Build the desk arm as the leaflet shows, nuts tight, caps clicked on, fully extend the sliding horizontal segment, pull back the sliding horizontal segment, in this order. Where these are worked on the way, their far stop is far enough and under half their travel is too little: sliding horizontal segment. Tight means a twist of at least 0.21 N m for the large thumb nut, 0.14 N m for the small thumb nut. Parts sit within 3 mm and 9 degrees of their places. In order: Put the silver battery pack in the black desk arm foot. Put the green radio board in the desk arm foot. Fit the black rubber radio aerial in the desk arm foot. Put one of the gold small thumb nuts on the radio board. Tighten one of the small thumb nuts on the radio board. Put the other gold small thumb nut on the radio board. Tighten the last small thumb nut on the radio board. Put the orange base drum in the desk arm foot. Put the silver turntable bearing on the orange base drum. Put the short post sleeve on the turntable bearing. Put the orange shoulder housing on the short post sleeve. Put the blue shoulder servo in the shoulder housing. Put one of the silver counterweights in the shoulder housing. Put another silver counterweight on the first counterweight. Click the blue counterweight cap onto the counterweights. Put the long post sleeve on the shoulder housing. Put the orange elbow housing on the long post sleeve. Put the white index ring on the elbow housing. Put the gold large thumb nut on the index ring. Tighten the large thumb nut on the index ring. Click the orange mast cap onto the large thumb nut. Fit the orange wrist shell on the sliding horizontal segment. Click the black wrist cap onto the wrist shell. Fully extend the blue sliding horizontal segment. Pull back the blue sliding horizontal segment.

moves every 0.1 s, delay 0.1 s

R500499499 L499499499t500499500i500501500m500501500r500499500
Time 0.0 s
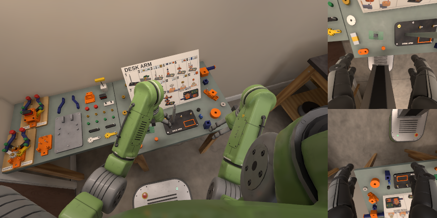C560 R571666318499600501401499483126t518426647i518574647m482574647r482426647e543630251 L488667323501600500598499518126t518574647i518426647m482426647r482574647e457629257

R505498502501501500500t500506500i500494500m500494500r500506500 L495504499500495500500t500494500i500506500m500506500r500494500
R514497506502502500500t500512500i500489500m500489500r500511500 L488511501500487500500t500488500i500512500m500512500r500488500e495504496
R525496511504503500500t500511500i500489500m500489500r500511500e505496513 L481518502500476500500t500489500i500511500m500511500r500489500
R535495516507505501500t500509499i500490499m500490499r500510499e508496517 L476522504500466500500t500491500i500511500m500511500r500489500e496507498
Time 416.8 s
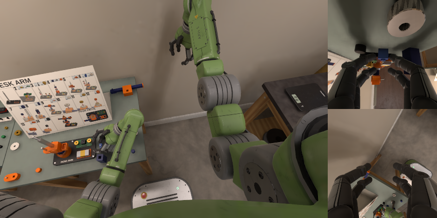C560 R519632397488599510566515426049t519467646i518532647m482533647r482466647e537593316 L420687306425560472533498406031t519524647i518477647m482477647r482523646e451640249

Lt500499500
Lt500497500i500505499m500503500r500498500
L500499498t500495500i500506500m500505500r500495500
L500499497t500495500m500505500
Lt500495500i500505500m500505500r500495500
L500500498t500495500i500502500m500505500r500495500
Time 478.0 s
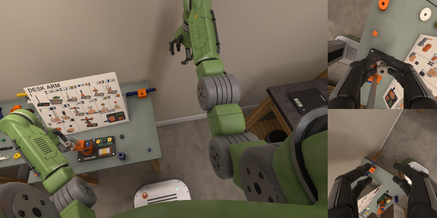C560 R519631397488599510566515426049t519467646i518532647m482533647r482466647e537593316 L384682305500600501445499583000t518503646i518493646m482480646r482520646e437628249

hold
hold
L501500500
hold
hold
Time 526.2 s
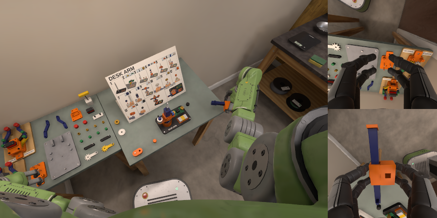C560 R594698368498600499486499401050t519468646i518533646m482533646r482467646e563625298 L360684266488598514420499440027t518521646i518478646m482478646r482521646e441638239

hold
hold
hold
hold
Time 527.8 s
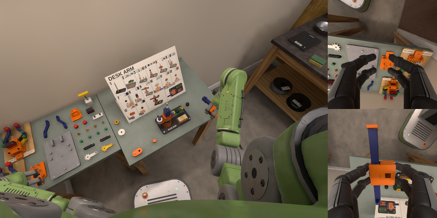C560 R561679350499600502412500452050t519468646i518533646m482533646r482467646e548630274 L360684266488598514420499440027t518521646i518478646m482478646r482521646e441638239

R454473488499547501500
R453473487500546501500e492494496
R451472488500546501500
R451472489500545501500i501469490m501469490r501530490
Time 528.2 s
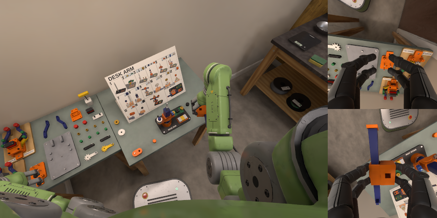C560 R542668345501600503401500516050t519468646i518533646m482533646r482467646e544629271 L360684266488598514420499440027t518521646i518478646m482478646r482521646e441638239

R457477493499537502500i501469490m501469490r501530490
R465482497499528502500i501469490m501469490r501530490
R471484499500523501500i501469490m501469490r501530490
R471484499500522500500i501469490m501469490r501530490
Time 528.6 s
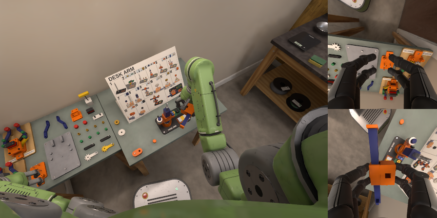C560 R526660343501600502420499560050t519468646i518533646m482533646r482467646e541625274 L360685266488598514420499440027t518521646i518478646m482478646r482521646e441638239

R465481503500524501500i501469490m501469490r501530490
R460479507500525501500i501469490m501469490r501530490
R463484508500520501500i501469490m501469490r501530490
R473493506500512501500i501469490m501469490r501530490
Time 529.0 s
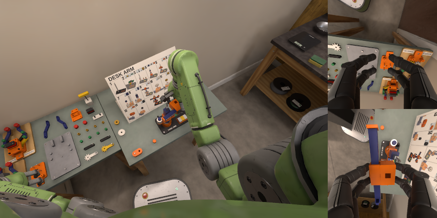C560 R511652345501600502445500583050t519468646i518533646m482533646r482467646e536617280 L360685266488598514420499440027t518521646i518478646m482478646r482521646e441638240

R486499502500505501500t499520494i502469490m501469490r501530490
Ri502469490m502469490r502530490
Ri502469490m502469490r502530490
Rt500521494i502469490m502468489r502531490
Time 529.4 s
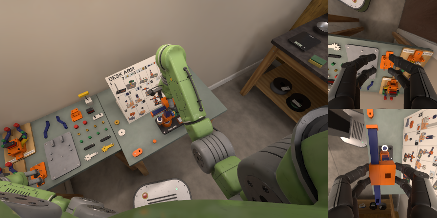C560 R505652346501600501451499587050t518467646i518533646m482533646r482467646e535617281 L360685266488598514420499440027t518521646i518478646m482478646r482521646e442638239

Ri502469490m502468489r502531490
R501500500i502468490m502468489r502531490
Ri502468490m501468489r501531490
Ri501469490m501468489r501531490
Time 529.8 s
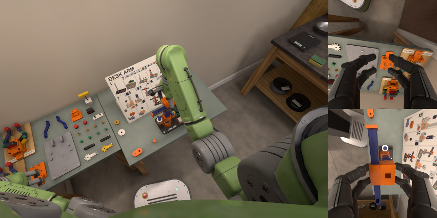C560 R505652346501600501451499587050t518467646i518533646m482533646r482467646e535618281 L360685266488598514420499440027t518521646i518478646m482478646r482521646e441638239

Ri501469490m501468489r501531490
Ri501469490m501468489r501531490
Ri501469490m501468489r501531490
Ri501469490m501468489r501531490
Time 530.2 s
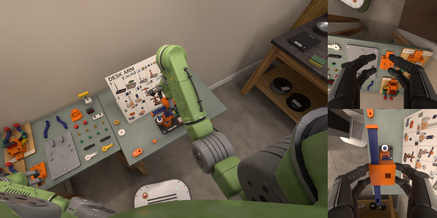C560 R505652346501600501451499587050t518467646i518533646m482533646r482467646e535618281 L360685266488598514420499440027t518521646i518478646m482478646r482521646e441638239

R502499499i501469490m501468489r501531490
Ri501469490m501468489r501531490
Ri501469490m501468489r501531490
Ri501469490m501468489r501531490e503486494
Ri501469490m501468489r501531490e503486494
Ri501469490m501468489r501531490e503486494
Ri501469490m501468489r501531490
Ri501469490m501468489r501531490
R501501499500501499500i501469490m501468489r501531490
R500505498501501499500i501469490m501468489r501531490
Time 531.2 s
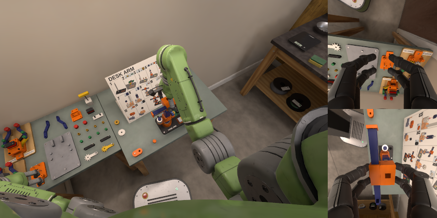C560 R505652346501600501451499587050t518467646i518533646m482533646r482467646e535618281 L360685266488598514420499440027t518521646i518478646m482478646r482521646e441638239

R499509498i501469490m501468489r501531490e500505498
R499512498i501469490m501468489r501531490e501504497
R500513498500500500500i501469490m501468489r501531490e501504497
R501514498i501469490m501468489r501531490e501505496
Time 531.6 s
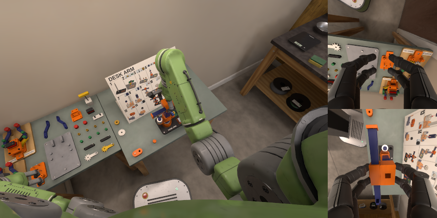C560 R505656346502600502451499587050t518467646i518533646m482533646r482467646e535620280 L360685266488598514420499440027t518521646i518478646m482478646r482521646e441638239

R501512499i501469490m501468489r501531490
R501510500i501469490m501468489r501531490
R500508500i501469490m501468489r501531489
R500507499i501469490m501468489r501531489e501502499
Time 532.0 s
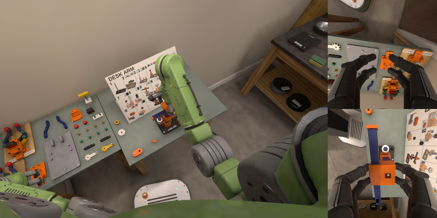C560 R505661346502600502452499587050t518467646i518533646m482533646r482467646e535622279 L360685266488598514420499440027t518521646i518478646m482478646r482521646e441638239

R501509499i501469490m501468489r501531490e501502498
R501513498i501469490m501468489r501531490e501504498
R501515499i501469490m501468489r501531489
R500510499
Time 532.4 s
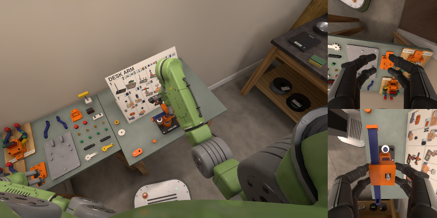C560 R505666346502600502452499587050t518467646i518533646m482533646r482467646e535623278 L360684266488598514420499440027t518521646i518478646m482478646r482521646e441638239

R500507499
R501505498i501468490m501468489r501531489
R501504498
R501503498
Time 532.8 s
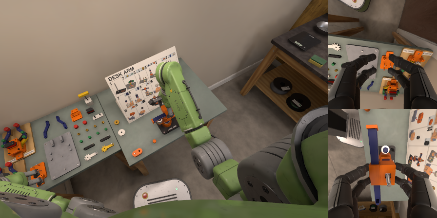C560 R505669346502600502452499587050t518467646i518533646m482533646r482467646e536625278 L360684266488598514420499440027t518521646i518478646m482478646r482521646e441638239

R500503499
hold
hold
hold
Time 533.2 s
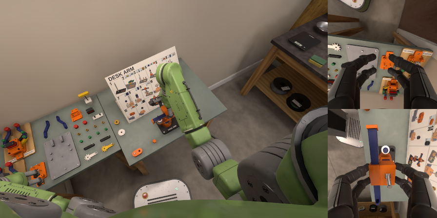C560 R505669346502600502452499587050t518467646i518533646m482533646r482467646e536625278 L360684266488598514420499440027t518521646i518478646m482478646r482521646e441638240

R501500499t500516496i501476493m501475493r501524493 L507502508500502500500t500504500i500497500m500497500r500504500
R501499499t500506499i500491499m500491499r500509499 L515504519499504500500t500509500i500491500m500491500r500509500
R501498499t500499500i500501500m500501500r500499500 L524506529498507500500t500509500r500509500
Rt500499500i500501500m500501500r500499500 L528506534498509501500
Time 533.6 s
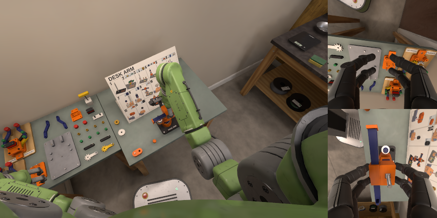C560 R505669346502600502452499587051t518466646i518534647m482534646r482466646e536625278 L364686271489599513418498443039t518528646i518473647m482473646r482527647e444638239

R501498499t500499500i500501500m500501500r500499500 L527505531498510500500
R501496499t500498500i500502500m500502500r500499500 L523503526499509500500
R503488500t500495500i500505500m500505500r500495500 L520503523499508500500
R508478503t500494500i500506500m500506500r500494500 L520505524499509500500
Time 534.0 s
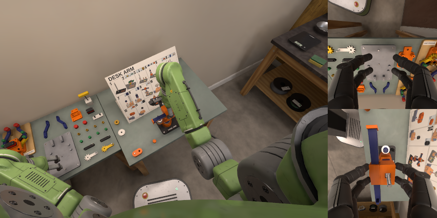C560 R505668346502600502452499587057t518464646i518536647m482536646r482464646e536624278 L374688283490599511411496454046t518531646i518469647m482469646r482531647e447639238

R520472512t500496500i500504500m500504500 L525506532498513500500
R531469521r500498500 L532507540497517499500
R539469529t501500500e506472520 L539507543497519499500e497501504
R544471532e504482513 L542506542497520499500e497499507
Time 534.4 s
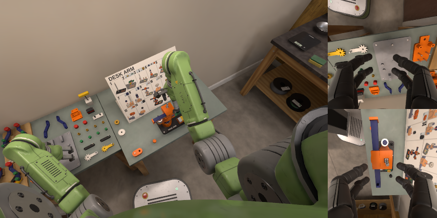C560 R514657353502600502451499587066t518459646i518541647m482541646r482459646e537616284 L385691298492599508404494472046t518531646i518469647m482469646r482531647e446639240

R546472532 L545507540497521499500
R546472531 L547507537497521499500
R546471531 L549507533497520498500
R546472531 L549507530498520498500
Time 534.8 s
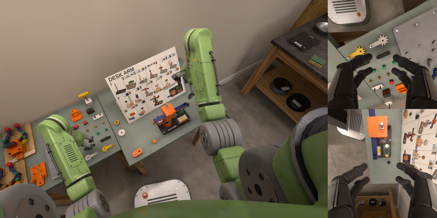C560 R532646366501600501451499587066t519459646i518541647m482541646r482459646e542607294 L404695314494600505400494502046t518531646i518469647m482469646r482531647e445639244

R543474530 L549508529498519498500
R540475528 L550508530498517498500
R533480523 L548507529499514498500
R525485517e509472513 L544506526499512498500e501501511
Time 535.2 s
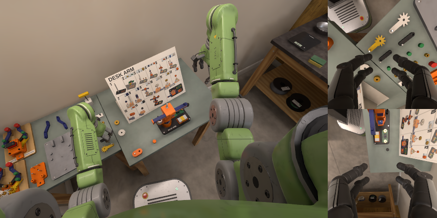C560 R549636378501600501451500587066t519459646i518541647m482541646r482459646e547598306 L424698326497600501404497527046t518531646i518469647m482469646r482531647e445639251

R513491508e505479505 L537506520499509498500
R504495501 L528504515500506498500
L516502508
L505500503501501499500
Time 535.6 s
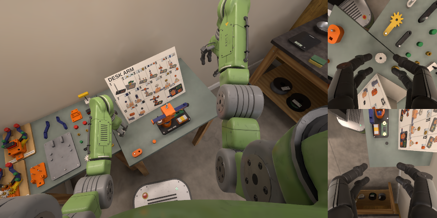C560 R554633381502600502452499587066t519459646i518541647m482541646r482459646e549592307 L438701334499600500407499538046t518531646i518469647m482469646r482531647e446639256

hold
hold
hold
L500499499
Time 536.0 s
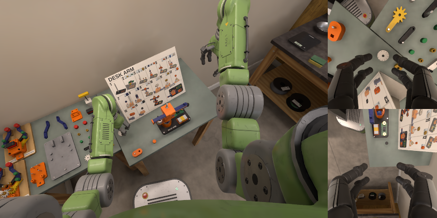C560 R554633381502600502452499587066t519459646i518541647m482541646r482459646e549592307 L439701335499600501407499538046t518531646i518469647m482469646r482531647e447640256

R500499499
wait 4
R499499499 L499499499
R498499499
R498499498
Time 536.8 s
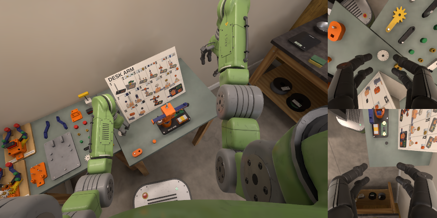C560 R554633381502600502452499587066t519459646i518541647m482541646r482459646e549592307 L439701335499600501407499538046t518531646i518469647m482469646r482531647e447639256

L499500499
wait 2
Lt500502501i500498501m500497501r500502501
Lt500512504i500488503m500487503r500512503
Lt500527504i500472503m500472503r500527503
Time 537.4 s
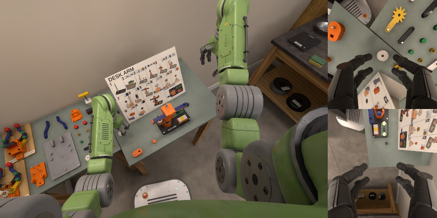C560 R554633381502600502452499587066t519459646i518541647m482541646r482459646e548592307 L439701335499600501407499538049t518533647i518468647m482467647r482533647e447640256

Lt500532501i500464500m500464500r500536500
Lt500527497i500470497m500471497r500530497
Lt500518495
Lt500509497
